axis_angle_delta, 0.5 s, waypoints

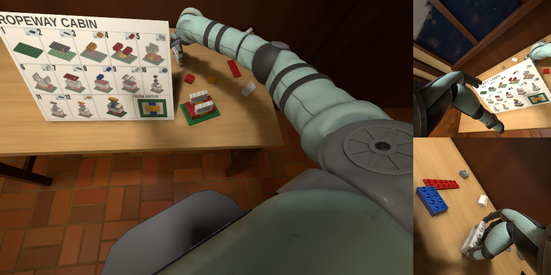R 723 -284 748, 1 0 -100, 100 -9 1, 40, tips 12 6 105, 18 76 105, 4 41 104. L 468 4 1179, 0 0 -100, -100 0 0, 81, tips 13 10 103, 18 -89 104, 3 -90 105. Base. Head -30 55. Camera 158 -37 1277, 32 -29 -90, -49 -87 10

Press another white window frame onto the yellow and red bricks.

right position: -5.9 -4.8 3.6; rotation: 0.28 0.46 -0.84 0.6; gripper: 2.6; thumb: 0.1 1.5 -0.1; index: -0.1 -1.5 -0.1; middle: 0.0 0.1 0.0
left position: -0.1 -0.1 0.0; rotation: 0.95 0.30 0.03 0.1
base: 0.0 0.0 0.0
head: 0.1 -0.1
